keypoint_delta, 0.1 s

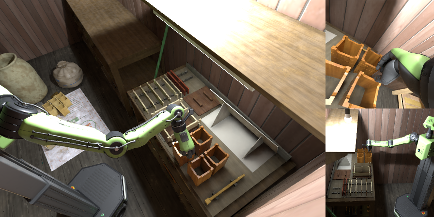R 54 864 386, -1 100 -4, 38 -3 -93, 18, tips 15 30 125, 24 63 126, 6 63 126, -10 40 66. Base. Camera 1054, -6 80 60, 100 8 0

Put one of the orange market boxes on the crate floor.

R502511504496500506502501499t500500500i500500500m500500500r500500500
